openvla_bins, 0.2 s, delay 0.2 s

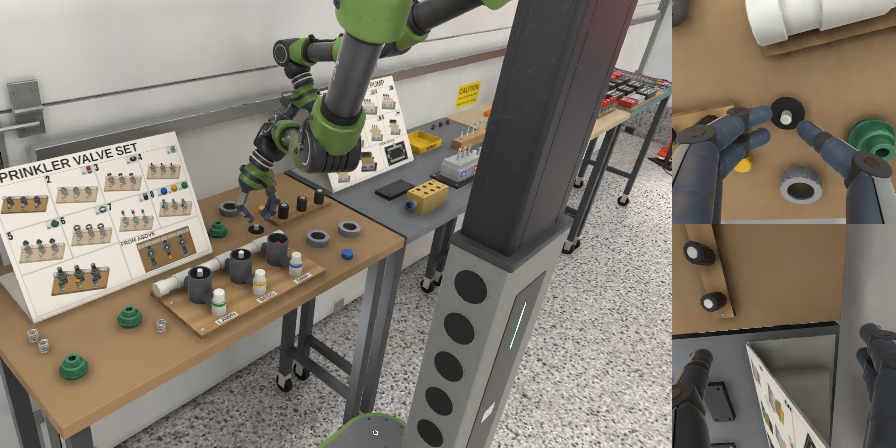R -98 -256 1649, -10 86 50, -73 -41 55, 126, tips 0 -75 146, 12 74 147, -12 74 147. L -202 -23 1468, -5 82 58, -88 24 -42, 22, tips 0 20 145, 12 -19 146, -12 -19 147. Camera 792, 11 -86 -50

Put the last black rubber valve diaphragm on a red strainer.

128 128 128 128 128 128 255 128 128 128 128 128 128 128 128 128 128 128 128 128 128 128 46 128 128 128 128 128 128 128 128 128
